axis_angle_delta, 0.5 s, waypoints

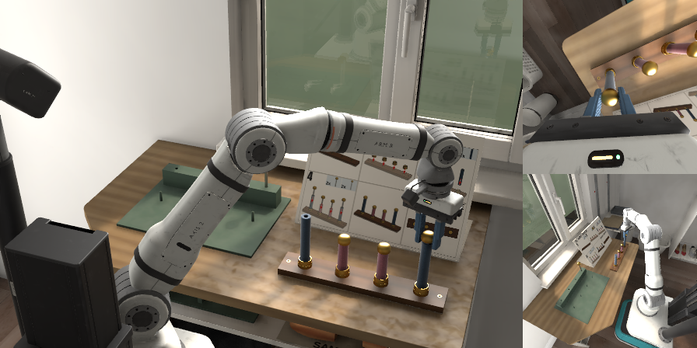R 393 -507 162, 0 0 -100, 35 94 0, 29. Base. Camera -860 -609 1038, 81 31 -51, 35 -94 -1

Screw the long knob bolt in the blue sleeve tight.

position: 0.0 0.0 0.0; rotation: 0.00 0.00 -1.00 29.2; gripper: 2.5
base: 0.0 0.0 0.0
